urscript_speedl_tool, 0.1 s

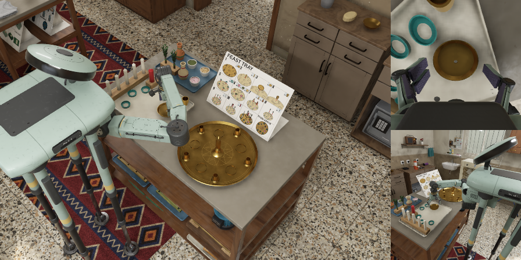R -147 1539 1409, -1 100 0, 30 0 -95, 112. Base. Camera 2377, 0 78 63, 100 -1 0

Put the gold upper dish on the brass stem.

speedl(in_tool([0.001, 0.000, 0.070, 0.00, 0.00, 0.00]), a=5)
rq_move(17)
set_base([0.000, 0.000, 0.00])
